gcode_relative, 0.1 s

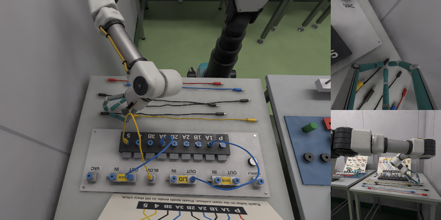R 460 -590 36, -6 -74 -67, -89 -27 37, 15, tips 0 -14 199, 12 7 199, -12 7 199. Base. Camera 762 -381 654, -43 0 -90, 3 100 -1

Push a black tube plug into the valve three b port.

G91 G1 X0.0 Y0.0 Z0.0 A0.0 B0.0 C0.0 S15.3
